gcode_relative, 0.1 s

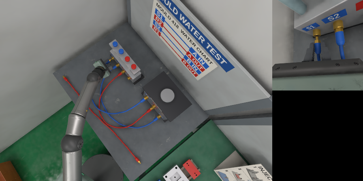R 827 379 57, 73 19 -66, -27 -80 -53, 16. Camera 578 -2 1137, 17 10 -98, 55 -84 1

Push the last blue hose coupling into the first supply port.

G91 G1 X4.6 Y-1.3 Z0.1 A0.0 B0.0 C0.0 S0.3
